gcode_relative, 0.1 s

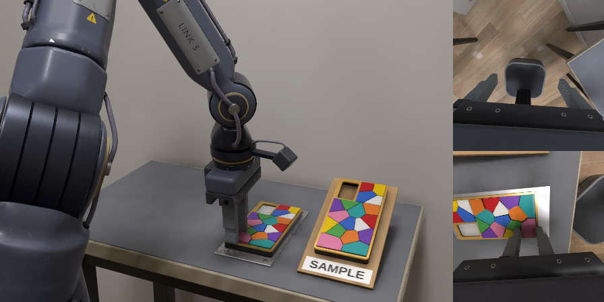R 223 -486 31, 6 -6 -100, -69 72 -9, 27. L 446 -7 251, 0 0 -100, 0 -100 0, 110. Base. Camera -485 -191 437, 88 -35 -33, -37 -93 0

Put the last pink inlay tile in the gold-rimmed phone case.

T1 G91 G1 X0.0 Y0.0 Z0.0 A0.0 B0.0 C0.0 S41.8
